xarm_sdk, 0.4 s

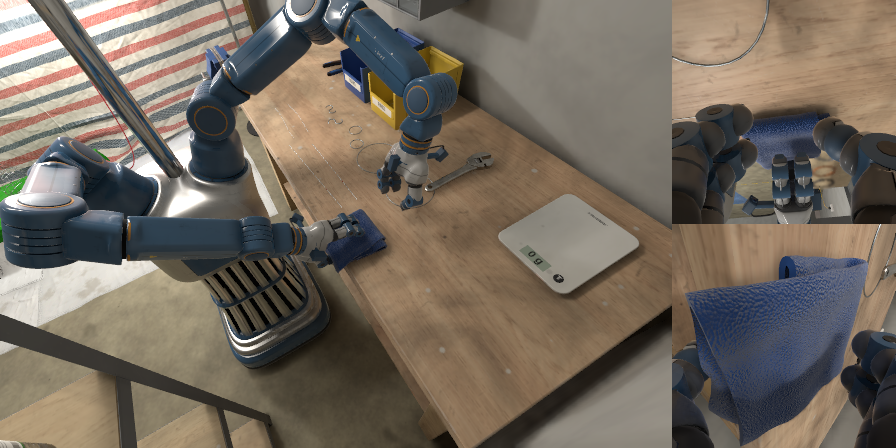R 426 294 13, 5 75 -66, 4 65 75, 89, tips 0 -56 116, 15 56 118, -15 55 118. L 430 450 94, 2 -30 -95, 100 -6 4, 40, tips 0 32 116, 15 -30 117, -15 -31 117. Camera 825 170 642, -58 18 -80, 47 87 -14
right.set_servo_cartesian([426.0, 294.4, 13.3, 131.0, 0.1, 176.1])
right.set_gripper_position(661)
right.move_thumb(0.0, -56.5, 116.0)
right.move_index(14.9, 55.6, 117.7)
right.move_middle(-15.2, 54.8, 117.7)
left.set_servo_cartesian([430.1, 450.1, 93.6, 177.7, 17.2, 85.7])
left.set_gripper_position(296)
left.move_thumb(0.0, 32.0, 116.0)
left.move_index(15.0, -30.0, 117.0)
left.move_middle(-15.3, -31.0, 117.2)

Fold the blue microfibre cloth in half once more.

right.set_servo_cartesian([425.7, 289.9, 28.3, 131.0, 0.2, 176.1])
right.set_gripper_position(662)
right.move_thumb(0.0, -56.8, 115.9)
right.move_index(14.9, 56.0, 117.7)
right.move_middle(-15.2, 55.2, 117.6)
left.set_servo_cartesian([430.2, 449.7, 93.6, 177.7, 17.2, 85.7])
left.set_gripper_position(301)
left.move_thumb(0.0, 32.6, 116.1)
left.move_index(15.0, -30.2, 116.9)
left.move_middle(-14.6, -30.5, 117.4)
